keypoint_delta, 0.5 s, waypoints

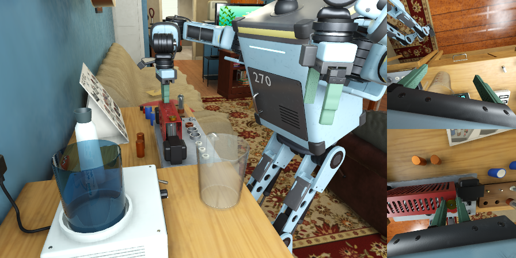R -107 312 1002, 0 100 0, -33 0 94, 22. L 240 164 485, -1 100 0, -15 0 -99, 110. Base. Camera 496, 0 40 92, 100 -1 0

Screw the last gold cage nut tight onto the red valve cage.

R499500500462500512538500488 L500500500 B500500500
